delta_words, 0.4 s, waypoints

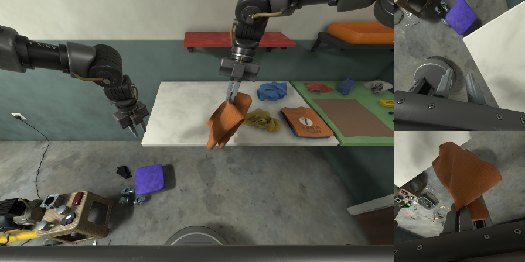R 112 288 395, -16 94 -31, 95 6 -30, 5. L -243 449 393, 0 100 0, 69 0 73, 28. Base. Head 0 49. Camera 1393, 0 75 66, 100 0 0

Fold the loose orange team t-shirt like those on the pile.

R right 25 up 2 near 11 ccw 17 tipright 3 close 5 L right 0 B500500500
